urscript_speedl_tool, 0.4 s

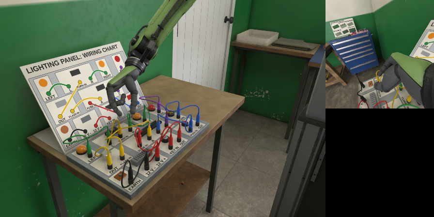R -103 342 631, 25 73 -63, -94 3 -34, 11, tips 15 28 125, 15 65 125, 6 43 74, -10 40 66. Camera 1332, 0 47 88, 100 -1 0

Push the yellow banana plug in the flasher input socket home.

speedl(in_tool([0.058, -0.104, -0.052, 0.43, 0.24, -0.39]), a=5)
rq_move(202)
set_thumb([0.001, -0.010, 0.000])
set_index([0.001, 0.012, 0.000])
set_middle([0.000, 0.000, 0.000])
set_ring([0.000, 0.000, 0.000])
